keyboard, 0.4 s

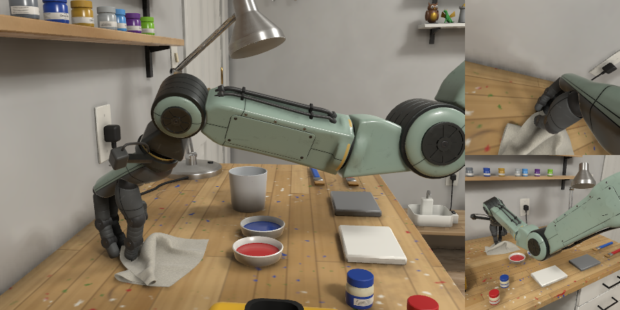R -178 294 676, -1 100 -1, -76 0 65, 10, tips 19 40 149, 31 67 151, 8 69 150, -13 49 80. Camera 313, 0 21 98, 100 2 0

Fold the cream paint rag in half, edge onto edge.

> d2 s3 x10 thumb 0 6 0 index 0 -7 0 middle 0 -6 0
